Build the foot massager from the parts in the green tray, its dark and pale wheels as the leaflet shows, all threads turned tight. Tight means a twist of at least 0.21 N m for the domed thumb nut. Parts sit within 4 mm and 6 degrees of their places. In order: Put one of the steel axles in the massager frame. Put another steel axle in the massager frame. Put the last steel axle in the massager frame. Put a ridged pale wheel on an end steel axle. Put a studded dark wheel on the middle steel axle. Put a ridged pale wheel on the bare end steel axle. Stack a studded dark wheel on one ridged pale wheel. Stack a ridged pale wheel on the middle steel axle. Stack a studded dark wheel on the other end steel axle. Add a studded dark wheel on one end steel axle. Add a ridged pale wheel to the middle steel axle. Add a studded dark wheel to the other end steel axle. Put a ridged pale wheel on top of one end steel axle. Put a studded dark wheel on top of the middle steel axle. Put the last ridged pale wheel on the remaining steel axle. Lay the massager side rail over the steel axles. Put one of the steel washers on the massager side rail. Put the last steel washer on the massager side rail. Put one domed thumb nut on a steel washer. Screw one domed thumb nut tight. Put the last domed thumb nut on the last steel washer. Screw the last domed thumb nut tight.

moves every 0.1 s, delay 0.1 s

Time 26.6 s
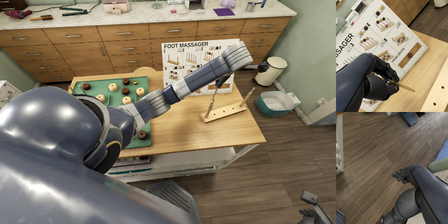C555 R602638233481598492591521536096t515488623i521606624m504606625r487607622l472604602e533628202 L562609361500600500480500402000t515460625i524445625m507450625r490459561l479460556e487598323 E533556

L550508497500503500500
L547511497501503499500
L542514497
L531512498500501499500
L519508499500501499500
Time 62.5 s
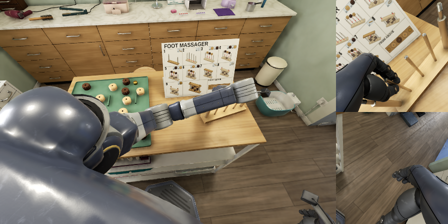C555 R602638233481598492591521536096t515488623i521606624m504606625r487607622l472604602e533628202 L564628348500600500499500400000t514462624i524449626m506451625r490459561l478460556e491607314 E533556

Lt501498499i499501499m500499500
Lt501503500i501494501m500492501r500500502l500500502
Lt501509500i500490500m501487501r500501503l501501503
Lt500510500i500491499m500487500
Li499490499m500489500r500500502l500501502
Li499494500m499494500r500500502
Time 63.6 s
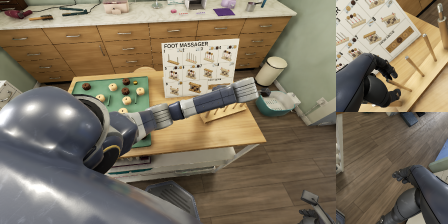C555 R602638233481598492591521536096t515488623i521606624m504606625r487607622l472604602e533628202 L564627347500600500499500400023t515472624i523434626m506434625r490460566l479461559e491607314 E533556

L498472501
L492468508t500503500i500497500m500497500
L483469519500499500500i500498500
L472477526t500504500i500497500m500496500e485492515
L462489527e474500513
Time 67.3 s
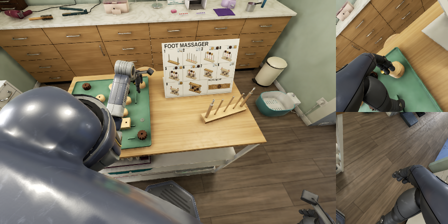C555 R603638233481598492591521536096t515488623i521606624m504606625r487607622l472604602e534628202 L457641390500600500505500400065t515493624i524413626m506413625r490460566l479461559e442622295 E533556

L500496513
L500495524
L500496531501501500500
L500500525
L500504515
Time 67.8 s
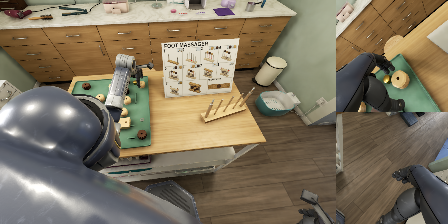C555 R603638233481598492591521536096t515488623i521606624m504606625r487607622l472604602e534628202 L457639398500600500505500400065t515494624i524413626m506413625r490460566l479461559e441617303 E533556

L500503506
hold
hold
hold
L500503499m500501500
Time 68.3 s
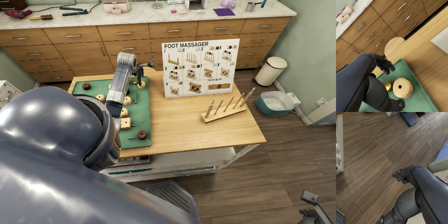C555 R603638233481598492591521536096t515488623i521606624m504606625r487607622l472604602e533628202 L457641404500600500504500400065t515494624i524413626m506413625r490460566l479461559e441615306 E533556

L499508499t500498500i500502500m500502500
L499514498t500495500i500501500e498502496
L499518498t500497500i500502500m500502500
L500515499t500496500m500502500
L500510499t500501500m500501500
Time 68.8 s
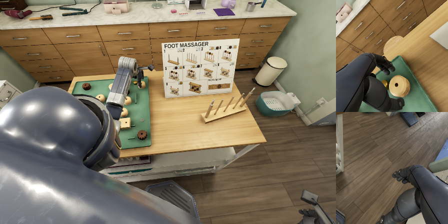C555 R603638233481598492591521536096t515488623i521606624m504606625r487607622l472604602e534628202 L457647404500600500504500400060t515490624i524414626m506415625r490460566l479461559e440617304 E533556

Lt500501500
hold
L501499499
Lt500491500i500508500m500509500
Lt500488500i500511500m500512500
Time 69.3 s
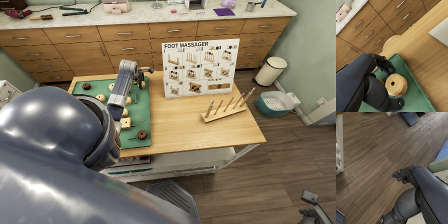C555 R603638233481598492591521536096t515488623i521606624m504606625r487607622l472604602e534628202 L457650404500600500504500400060t515490624i524415626m506416625r490460566l479461559e441617303 E533556

Lt500488500i500511500m500512500
Lt500498500i500501500m500501500
Lt501495499i500501499m500502499r500500498l500500499
Lt501490498i499503499m500503498r500500497l501500497
Lm500505498
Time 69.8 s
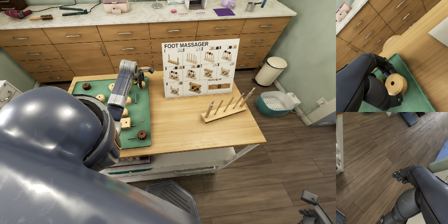C555 R603638233481598492591521536096t515488623i521606624m504606625r487607622l472604602e534628202 L457650404500600500504500400043t515482624i524424625m506424626r490460565l479461559e441617303 E533556

Lt500489498i499506499m500507498r500500497l501499497
Lr500500497l501500497
hold
Lr500500497l500500498
L500495498
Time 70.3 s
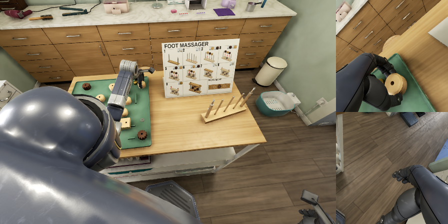C555 R603638233481598492591521536096t515488623i521606624m504606625r487607622l472604602e534628202 L457650404500600500504500400041t515481624i523424625m506425625r491460561l480461554e441617303 E533556

L500489499m500506499r500499497l500499498
L503480495500501500500
L511470487500502500500
L519466479500503500500r499499499l500499499
L527468472500504500500
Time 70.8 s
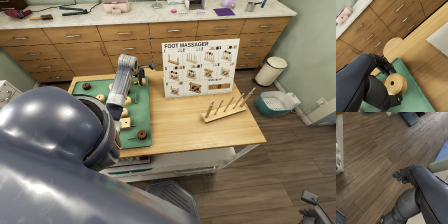C555 R603638233481598492591521536096t515488623i521606624m504606625r487607622l472604602e534628202 L460639400500600501502501400041t515481624i523424625m506425625r491459558l479460552e441617304 E533556

L533472468499505501500
L535475467499506501500r500499499l500499499e504502499
L536477468499506500500e504501501
L539478469499505499500e507500504
L542480471499505500500e510498508
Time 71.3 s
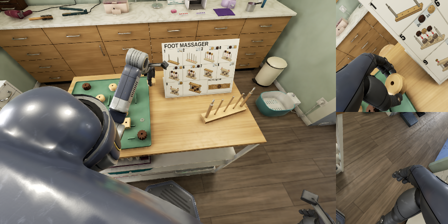C555 R603638233481598492591521536096t515488623i521606624m504606625r487607622l472604602e534628202 L479625384500600501492501400041t515481624i523424625m506425625r490458556l478458551e443619302 E533556

L544482474499505500500e512495512
L546483477500505500500e513493516
L547485479500506500500
L548486480499506500500
L548486481499505500500
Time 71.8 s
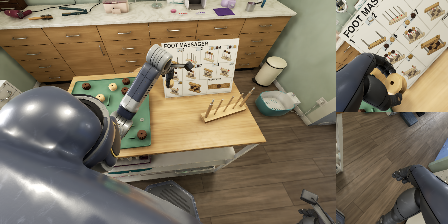C555 R602638233481598492591521536096t515488623i521606624m504606625r487607622l472604602e533628202 L504616371500600500482500402041t515481624i523424625m506425625r490458556l478458551e450616309 E533556

L548486482500505500500
L548487482500505499500
L549487482500505499500e527484517
L549487483500505500500e529482517
L548488483500505500500e532483513
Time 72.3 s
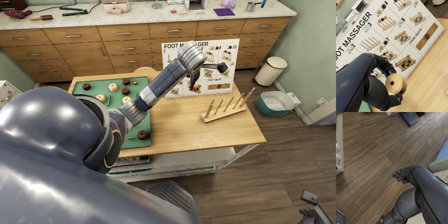C555 R602638233481598492591521536096t515488623i521606624m504606625r487607622l472604602e533628202 L531609362500600500473500404041t515481624i523424625m506425625r490458556l478458551e464609319 E533556

L549490483500505499500e534484508
L547492483500505499500e532485505
L544496484500505500500
L535500487500504500500
L523502491500503499500
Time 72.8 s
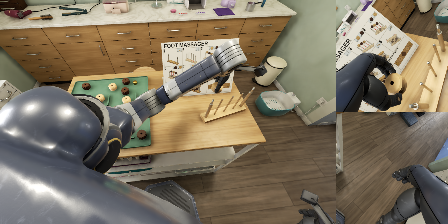C555 R602638233481598492591521536096t515488623i521606624m504606625r487607622l472604602e533628202 L557605353499600500464499407041t515481624i523424625m506425625r490458556l478458551e483599324 E533556

L511501495
L503500498
hold
hold
hold
hold
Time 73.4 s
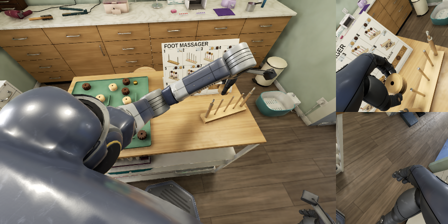C555 R602638233481598492591521536096t515488623i521606624m504606625r487607622l472604602e533628202 L562606351500600500462500407041t515481624i523424625m506425625r490458556l478458551e487598323 E533556

hold
L498500500
L497500500
hold
L499499499
hold
L500500499
L501504496
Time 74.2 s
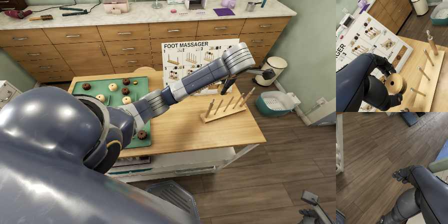C555 R602638233481598492591521536096t515488623i521606624m504606625r487607622l472604602e533628202 L562606352500600500462500407041t515481624i523424625m506425625r490458556l478458551e487599323 E533556

L503508492
L505512490
L505514490
L503512493
L501510496
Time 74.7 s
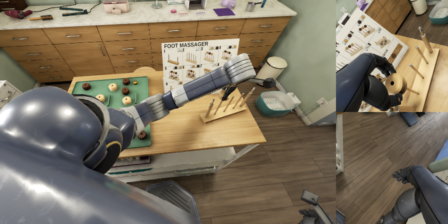C555 R602638233481598492591521536096t515488623i521606624m504606625r487607622l472604602e533628202 L564612348500600500462500407041t515481624i523424625m506425625r490458556l478458551e487601321 E533556

L500509499
L499510500
L498515499t499489499i500505500r500499499
L497521498e491509496
L497525499
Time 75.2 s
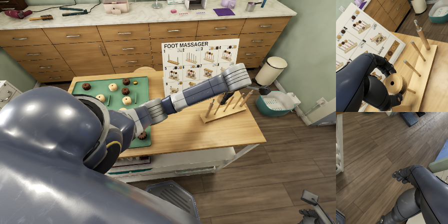C555 R602638233481598492591521536096t515488623i521606624m504606625r487607622l472604602e533628202 L564618347500600500462500407041t515481624i523424625m506425625r490458556l478458551e485605318 E533556

L497527499
L498528499
L499528499
L499522499
L499515499t502489498m500507498
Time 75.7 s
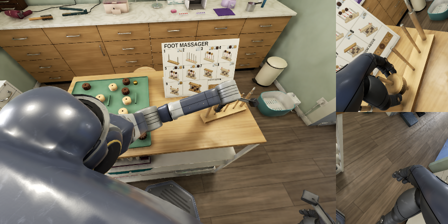C555 R602637233481598492591521536096t515488623i521606624m504606625r487607622l472604602e533628202 L563633347500600500462500407041t513481624i524425626m506425625r490457556l478458551e480611314 E533556

L499507500
hold
hold
Lt501492499i500504500m500505499
Lt500497500i500501500m500502500
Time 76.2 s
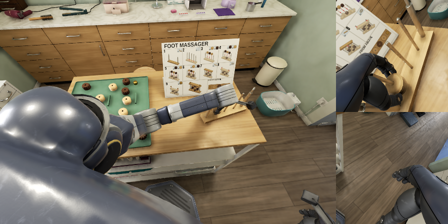C555 R602637233481598492591521536096t515488623i521606624m504606625r487607622l472604602e533628202 L563638347500600500462500407041t515481624i524425626m506425625r490457556l478458551e479613312 E533556

Lt500501500i500499500m500499500
Lt500502500i500498500m500498500
Lt500503500i500496500m500496500
Lt500504500i500496500m500496500
Lt500507500i500494500m500494500r500501504l500502504
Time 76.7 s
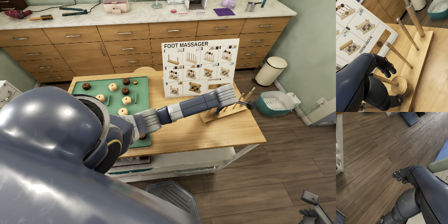C555 R602638233481598492591521536096t515488623i521606624m504606625r487607622l472604602e533629202 L563638347500600500462500407047t515484625i524421626m506422625r490457556l478458551e479613312 E533556

Lt500505500l500501503
Lr500502507l501502506
Lr500501503l500500503
Ll500500503
L499494499r500500502l500500502
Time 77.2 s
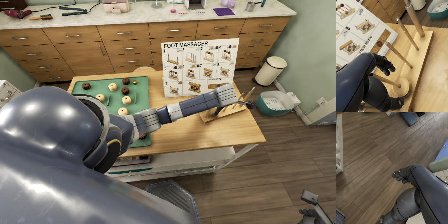C555 R602638233481598492591521536096t515488623i521606624m504606625r487607622l472604602e533628202 L563638347500600500462500407058t514490625i524416626m506417625r490459562l478460556e479613312 E533556

L499486499
L500475499
L499467499m500499500r500500502l500500501e508485512
L498462498e508483514
L494462496500501500500t501501500r500500502
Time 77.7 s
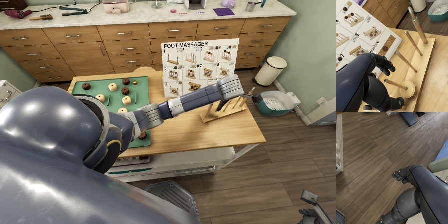C555 R602638233481598492591521536096t515488623i521606624m504606625r487607622l472604602e533628202 L563628347500600500462500407058t514490625i524416626m506417625r490459564l478460558e482609316 E533556

L484463491500502500500l501501501
L472466488500503500500i499499500m500499500
L460478490500504501500t500501500
L452490493500504501500
L450502496500504500500
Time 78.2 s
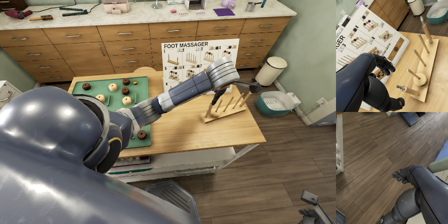C555 R602638233481598492591521536096t515488623i521606624m504606625r487607622l472604602e533628202 L549609343500600500458500409060t515491625i523416626m506415625r490460566l479461560e479607319 E533556

L450512497500504500500i500499500m500499500e459522482
L451518498499504501500
L452520498499504501500t500501500
L453522497500504501500
L454523496500504500500
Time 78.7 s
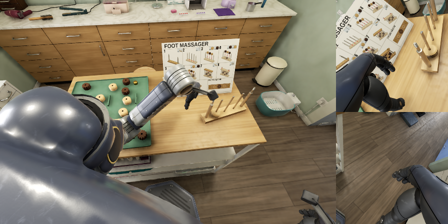C555 R602638233481598492591521536096t515488623i521606624m504606625r487607622l472604602e533628202 L522617341500600500451500413061t515491625i523415626m506415625r490460566l479461560e458619306 E533556

L455522495500504500500
L455522494500504501500t500501500i500499500m500499500
L455522493500504501500
L455521490500504501500
L455518485500504501500
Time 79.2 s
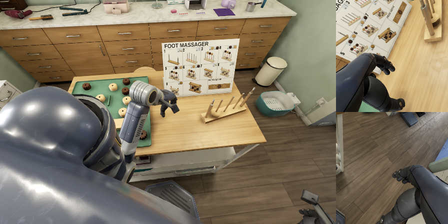C555 R603638233481598492591521536096t515488623i521606624m504606625r487607622l472604602e534629202 L497630338501600500444500417063t515492625i523414626m506414625r490460566l479461560e456630270 E533556

L456516480500504501500t500501500i500499500m500499500
L457515475500504501500
L460512471500504501500
L467510468500504501500e535487485
L474508468500504501500e530488491
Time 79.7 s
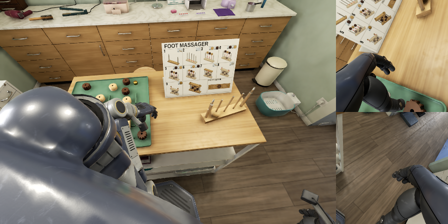C555 R603638234481598492591521536096t515488623i521606624m504606625r487607622l472604602e534629202 L474638326501600501439501421064t515493625i523413626m506413625r490460566l479461560e479627248 E533556

L482506476500503501500e518492496
L489504485499502501500e508496498
L495502493
L498500498
hold
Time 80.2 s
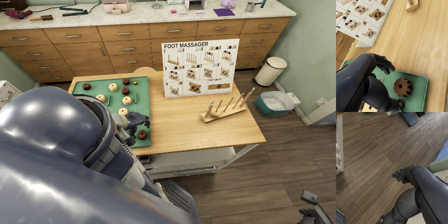C555 R603638234481598492591521536096t515488623i521606624m504606625r487607622l472604602e534629202 L467641316500600500436500423065t515493625i523413626m506413625r490460566l479461560e490622245 E533556

hold
L500504499i500498500
L500509499t500496500i500501500m500502500r500500499l500500499
L500515500t500498500r499500500l500499500
L500519500t500497500i500500499l500500499
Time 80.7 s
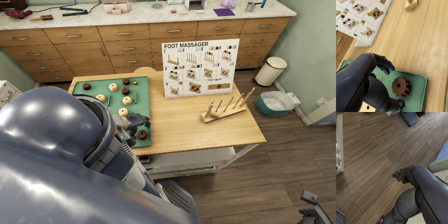C555 R603638234481598492591521536096t515488623i521606624m504606625r487607622l472604602e533629202 L467643316500600500436500423063t515492625i523413626m506414625r490460566l479461559e490622244 E533556

L500516500t500493500i500503500m500504500r500500498l500500498
L499510500t500499500i500499500m500501500r500500501l500501500
L499505499t500502500i500502500r500500501l500500501
hold
Lt500502500
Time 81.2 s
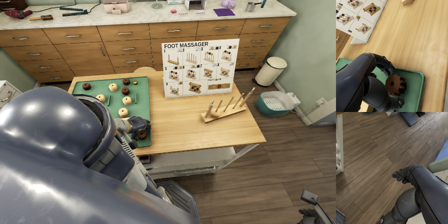C555 R603638234481598492591521536096t515488623i521606624m504606625r487607622l472604602e533629202 L468650316500600500436500423059t515490625i523415625m506416625r490460566l479461559e493620242 E533556

Lt500497500i500504500m500504500
Lt500489500i500512500m500512500
Li500512500m500512500
Lt500490500i500507500m500505500
Lt500501500i501500500
Lt500496499i500502500m500502499r500500499l500500499
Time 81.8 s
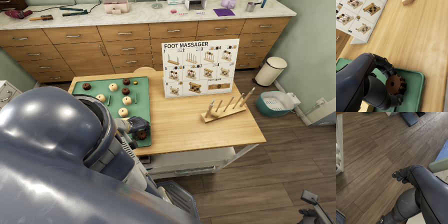C555 R603638234481598492591521536096t515488623i521606624m504606625r487607622l472604602e533629202 L468650317500600500436500423043t515483625i524425626m506425626r490460566l478461560e493620242 E533556

Lt501492498i499504499m500505498r500500497l501500497
Lt501488498i499506499m500506498
Lr500500497l501499497
Lt501488498i500507499m500507499r500500497l501499497
hold
Lr500500497l500500498
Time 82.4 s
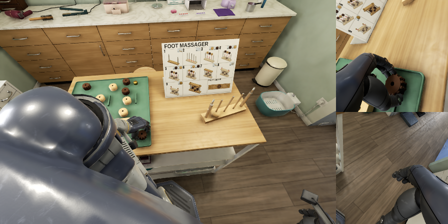C555 R603638234481598492591521536096t515488623i521606624m504606625r487607622l472604602e533629202 L468650317500600500436500423041t515482624i524426625m506426625r490460562l479460556e493620242 E533556

Li499506499r500500497l500500498
L499499500
L499493500r500499497l500499498
L501487501
L508484512500499500500e490507507
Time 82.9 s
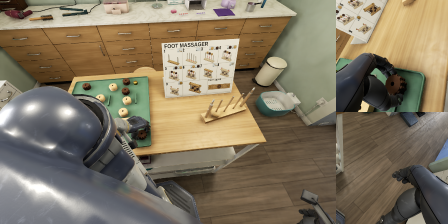C555 R603638234481598492591521536096t515488623i521606624m504606625r487607622l472604602e533629202 L467648317500600500436500423041t515482624i524426625m506426625r490460558l479460553e492620242 E533556

L517484524500497500500
L526486532500496499500r500499499l500499499
L533489535500495499500
L538488532501495500500
L542485527501495500500r499499499
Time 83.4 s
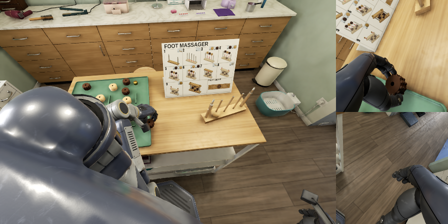C555 R603638234481598492591521536096t515488623i521606624m504606625r487607622l472604602e533629202 L479641330500600499440499420041t515482624i524426625m506426625r490458556l478458551e480627248 E533556

L544482523501495499500
L544481520501495499500
L544480518500495499500
L544479516500494499500
L546477515501494499500
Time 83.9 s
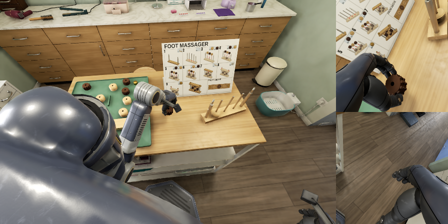C555 R603638234481598492591521536096t515488623i521606624m504606625r487607622l472604602e533629202 L500633342499600500447499415041t515482624i524426625m506426625r489458556l478458551e452629276 E533556

L546476514501495499500
L546476513500495499500
L546477512500495499500
L546477511500495499500
L546477511501495499500
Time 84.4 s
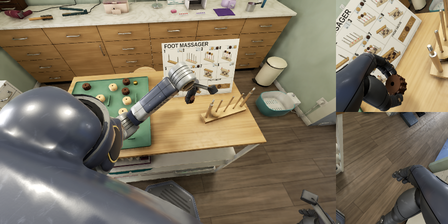C555 R602638233481598492591521536096t515488623i521606624m504606625r487607622l472604602e533628202 L528619351499600500457499410041t515482624i524426625m506426625r489458556l478458551e458616311 E533556

L546478509501495499500
L547480507501495499500e541470520
L548483504500495499500e542470515
L549485501500495499500e543472507
L547490499501495500500e541475501
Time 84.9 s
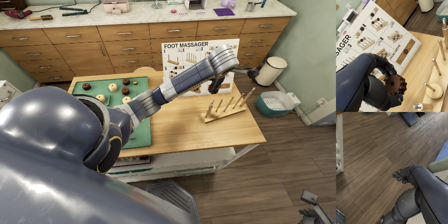C555 R602638233481598492591521536096t515488623i521606624m504606625r487607622l472604602e533628202 L555608356500600500467499406041t515482624i524426625m506426625r489458556l478458551e481599325 E533556

L542495498501496500500
L529499498501497499500
L517500499
L506501500
L500500500
